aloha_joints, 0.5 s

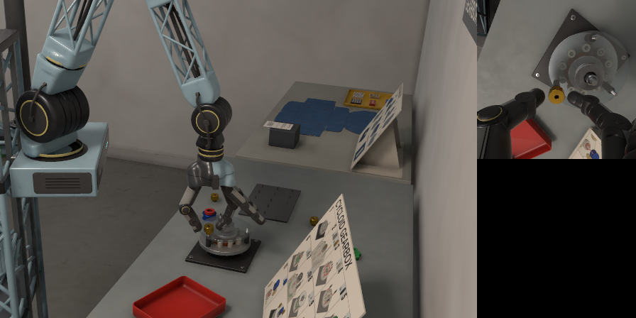R joints 33 20 9 137 -7 23 -26, 450 -184 107, 1 0 -100, 99 13 1, 33, tips 0 -30 176, 30 125 157, 0 27 178, -30 125 157. Torso joints 543. Camera 334 -1448 792, 13 92 -37, 99 -12 5
[0.584, 0.342, 0.156, 2.394, -0.119, 0.407, -0.458, 0.22, 0.000, -0.030, 0.176, 0.030, 0.125, 0.157, 0.000, 0.027, 0.178, -0.030, 0.125, 0.157, 0.543]

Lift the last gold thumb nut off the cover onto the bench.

[0.335, 0.344, -0.113, 2.390, 0.090, 0.413, 0.335, 0.22, 0.000, -0.030, 0.176, 0.030, 0.125, 0.156, 0.000, 0.027, 0.178, -0.030, 0.125, 0.157, 0.543]
